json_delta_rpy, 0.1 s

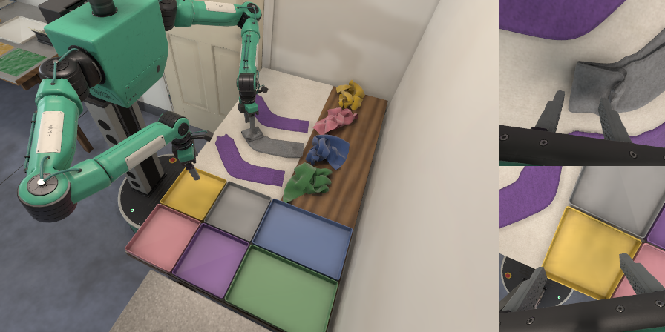R 444 -184 181, 14 10 -99, 57 -82 0, 100. L 476 212 55, 11 -10 -99, 75 -64 14, 47. Base. Camera 894 -696 1013, -26 56 -79, 91 42 0

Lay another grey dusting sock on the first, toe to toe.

{"left": {"position": {"x": -0.2, "y": 0.3, "z": -4.9}, "rotation": {"roll": -0.5, "pitch": -0.2, "yaw": 0.5}}}
